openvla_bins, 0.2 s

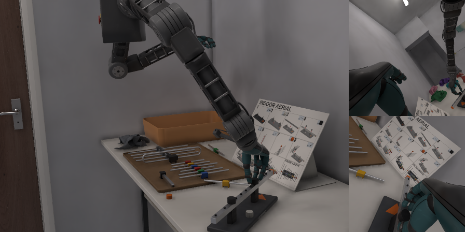R 257 198 1392, 4 98 20, 68 -18 71, 32, tips 15 22 124, 24 69 125, 6 70 126, -10 40 59. L 135 -277 1957, 37 80 -47, -31 58 75, 96, tips 15 12 123, 21 -106 124, 4 -106 125, -13 -107 122. Base. Camera 579, -4 -98 -20

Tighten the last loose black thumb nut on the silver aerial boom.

128 128 127 126 57 114 94 128 129 128 128 128 128 128 128 128 128 128 130 128 128 128 128 128 128 255 128 128 128 128 128 128 128 128 128 128 128 128 128 128 128
